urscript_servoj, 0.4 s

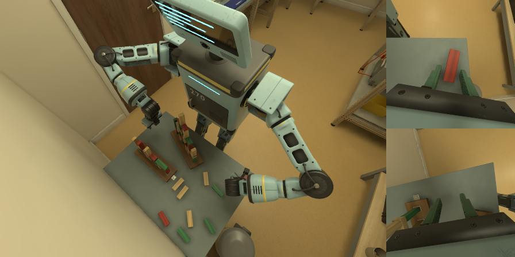R joints 111 42 -127 133 -105 77 1, 294 -235 111, 0 -25 -97, -100 -2 0, 44. L joints 73 67 -103 117 -99 85 -142, 211 363 17, -49 12 -86, 24 97 0, 44. Torso joints 507. Base. Camera 534 324 1009, -36 -34 -87, -65 76 -3
servoj([1.9315, 0.7249, -2.2164, 2.3220, -1.8309, 1.3489, 0.0255]) # right
rq_move(153) # right
servoj([1.2804, 1.1755, -1.8032, 2.0364, -1.7212, 1.4877, -2.4753]) # left
rq_move(153) # left
set_torso([0.507])
set_base([0.000, 0.000, 0.0000])

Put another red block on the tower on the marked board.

rq_move(220) # left
set_base([0.000, 0.000, -0.0001])
